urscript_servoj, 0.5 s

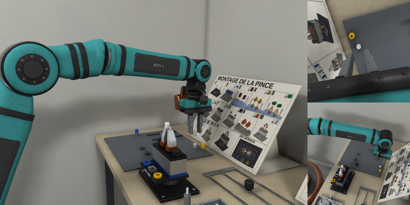R joints -3 17 80 0 82 -77, 835 37 75, 0 0 -100, -98 17 0, 27. Camera 221 -653 364, 52 83 -19, 85 -53 -1
servoj([-0.0470, 0.3041, 1.4044, 0.0024, 1.4262, -1.3485])
rq_move(193)

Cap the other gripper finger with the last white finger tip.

servoj([-0.0460, 0.3145, 1.4868, 0.0026, 1.3333, -1.3498])
